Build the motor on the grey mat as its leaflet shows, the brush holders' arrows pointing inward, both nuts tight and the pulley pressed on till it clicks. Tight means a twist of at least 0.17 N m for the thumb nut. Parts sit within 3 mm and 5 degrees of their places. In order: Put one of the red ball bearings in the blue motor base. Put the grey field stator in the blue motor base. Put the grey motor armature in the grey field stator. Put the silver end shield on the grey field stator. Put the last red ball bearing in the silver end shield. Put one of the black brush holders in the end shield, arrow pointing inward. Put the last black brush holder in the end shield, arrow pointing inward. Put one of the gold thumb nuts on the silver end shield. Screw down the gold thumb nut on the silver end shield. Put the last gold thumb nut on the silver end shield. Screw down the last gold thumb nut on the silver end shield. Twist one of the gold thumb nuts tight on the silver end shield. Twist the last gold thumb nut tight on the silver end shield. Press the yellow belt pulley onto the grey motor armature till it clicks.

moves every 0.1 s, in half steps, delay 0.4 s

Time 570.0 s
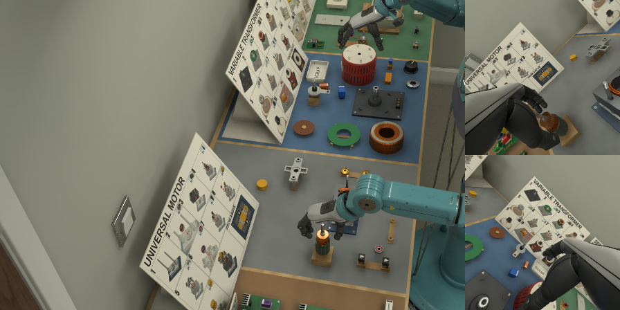C546 R567806652500600500403500526096t515488623i521606624m504606625e653792659 L524830496500600500597500475051t515487625i524421626m506421626e617778470

Li500499500
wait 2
Lt500495500i500505500m500504500
hold
Lt500495499i500505500m500504500
Lt500495499i500505500m500504500
Lt500496500i500505500m500504500
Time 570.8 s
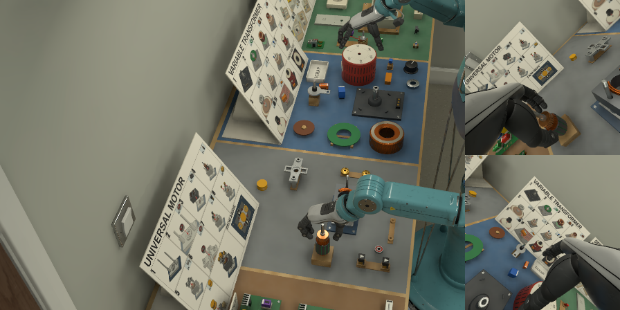C546 R567806652500600500403500526096t515488623i521606624m504606625e653792659 L524830496500600500597500475047t515484625i523422625m506422625e617778470

Li500505500m500504500
Lt500497500i500505500m500504500
Lt500496500i500505500m500504500
Lt500496500i500505500m500504500
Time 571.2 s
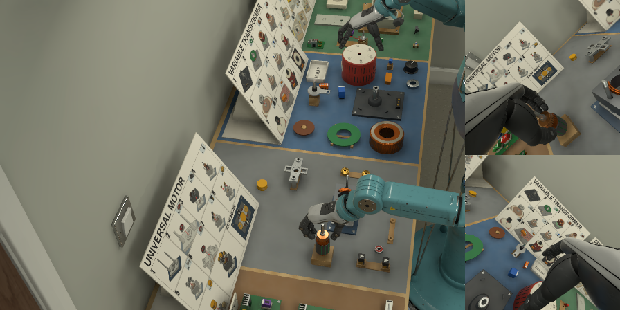C546 R567806652500600500403500526096t515488623i521606624m504606625e653792659 L524830496500600500597500475034t515478624i523429625m506428625e617778470

Lt500496500i500503500m500504500
Lt500501500i500499500m500504500
Lt500493498i500504499m500502499
Lt502479494i499511497m500507497
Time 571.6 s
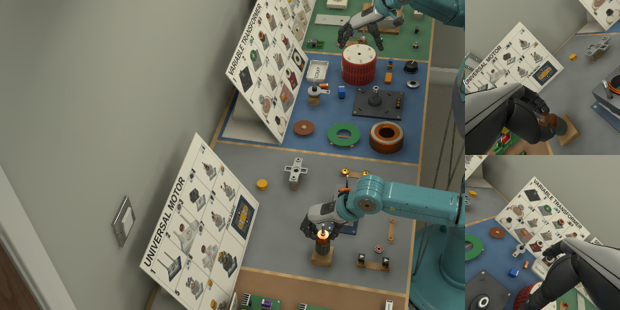C546 R567806652500600500403500526096t515488623i521606624m504606625e653792659 L524830496500600500597500475025t515474624i523435626m506433625e617778470

Lt502474492i498513496m499510496
Lm499511496
Li498513496m499512496
L500496500t502477492m500512495
L500488500
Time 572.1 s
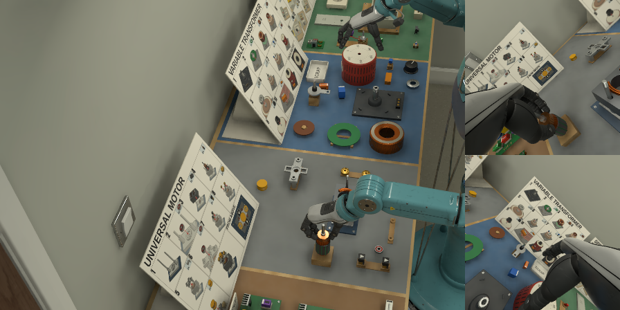C546 R567806652500600500403500526096t515488623i521606624m504606625e653792659 L524830496500600500597500475022t516472624i524436625m506434625e617778470

L500478500
L498470499t503473490i497514495m500513495
L500458504t503470488i497516494m500515494
L504436510500502500500t504467486i497517494m499516493
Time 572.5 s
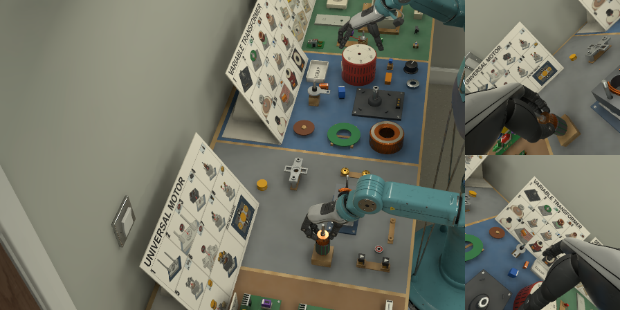C546 R567806652500600500403500526096t515488623i521606624m504606625e653792659 L524830496500600500597500475020t515471624i524437625m506435625e617778470

L513422527500504500500
L523418544500508500500i497518493m499517492
L533422561500510500500
L537428569500512500500
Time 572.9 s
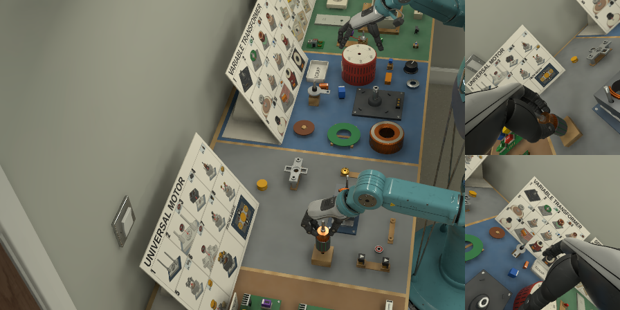C546 R567806652500600500403500526096t515488623i521606624m504606625e653793659 L524825496500600500597500475020t515471624i524437625m507435625e617776468

L540440577501514498500
L543452585501516498500e482510517
L545478585500516500500e488520523
L543512580502514501500
